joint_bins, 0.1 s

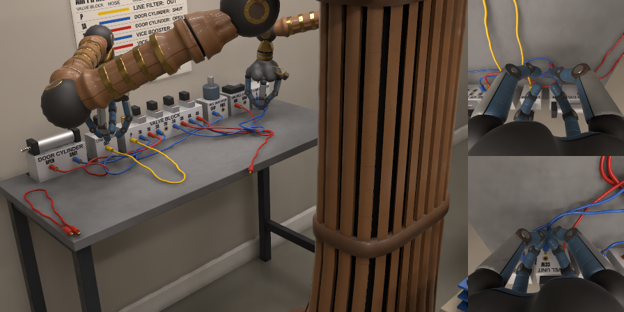R joints 62 75 -104 97 69 -73 -6, 691 -377 54, 10 1 -99, 70 71 8, 0, tips 0 -6 177, 13 5 179, 2 12 174, -12 -1 173. L joints 60 66 -88 109 65 -98 1, 650 305 148, 5 0 -100, -71 70 -3, 33, tips 0 26 179, 26 0 179, 0 -27 179, -27 0 179. Torso joints 384. Base. Camera -835 1109 766, 69 -60 -40, -67 -74 -4

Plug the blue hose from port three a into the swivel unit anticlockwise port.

124 128 130 122 131 126 125 0 128 128 128 127 128 127 128 127 127 129 128 127 128 128 128 128 128 128 128 43 128 128 128 128 128 128 128 128 128 128 128 128 128 128 128 128
